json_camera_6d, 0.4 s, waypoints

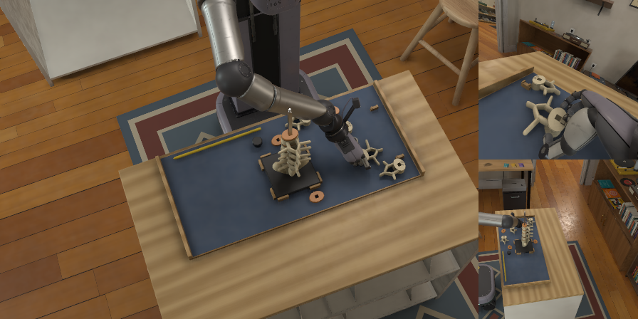R 350 -10 1827, 49 22 84, 35 84 -42, 33, tips 12 8 92, 12 70 93, 5 36 62, -8 34 55. Base. Camera 2475, -7 -43 -90
{"arm": {"position": [0.350, -0.010, 1.827], "rotation": [0.802, -0.500, -0.328, 0.349, 0.836, -0.423], "gripper": 0.033, "thumb": [0.012, 0.008, 0.092], "index": [0.012, 0.070, 0.093], "middle": [0.005, 0.036, 0.062], "ring": [-0.008, 0.034, 0.055]}, "base": [0.000, 0.000, 0.000]}

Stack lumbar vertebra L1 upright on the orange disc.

{"arm": {"position": [0.349, -0.010, 1.828], "rotation": [0.800, -0.501, -0.330, 0.349, 0.836, -0.422], "gripper": 0.024, "thumb": [0.013, 0.014, 0.092], "index": [0.013, 0.067, 0.093], "middle": [0.005, 0.036, 0.062], "ring": [-0.008, 0.034, 0.055]}, "base": [0.000, 0.000, 0.000]}
